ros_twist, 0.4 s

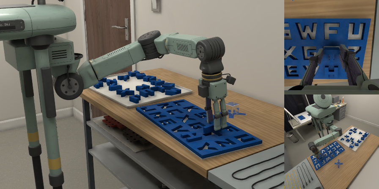R 561 -467 61, 12 -1 -99, -11 -99 -1, 46. Base. Camera -226 -1324 517, 49 82 -30, 86 -52 -2

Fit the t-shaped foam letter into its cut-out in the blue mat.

twist: {linear: {x: -0.001, y: 0.001, z: -0.002}, angular: {x: 0.00, y: 0.00, z: 0.00}}
gripper: {position: 0.045}
cmd_vel: {linear: {x: 0.000, y: 0.000}, angular: {z: 0.000}}
